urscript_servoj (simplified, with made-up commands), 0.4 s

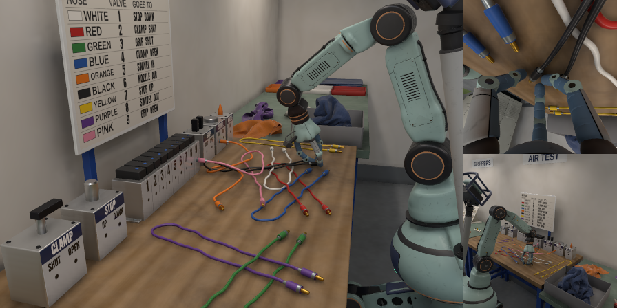R joints 14 1 117 -15 66 56, 295 -142 19, -33 -22 -92, 48 -88 4, 20, tips 0 -33 147, 10 5 146, -9 5 147. Torso joints 73. Base. Camera 179 1203 461, 28 -91 -30, -96 -29 -1
servoj([0.2357, 0.0189, 2.0428, -0.2680, 1.1533, 0.9842])
rq_move(218)
set_thumb([0.000, -0.033, 0.147])
set_index([0.010, 0.005, 0.146])
set_middle([-0.009, 0.005, 0.147])
set_torso([0.073])
set_base([0.000, 0.000, 0.0000])

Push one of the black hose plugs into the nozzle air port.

servoj([0.2171, 0.0439, 2.0069, -0.2641, 1.1680, 0.9979])
set_index([0.010, 0.006, 0.146])
set_middle([-0.008, 0.005, 0.147])
set_base([0.000, 0.000, 0.0002])
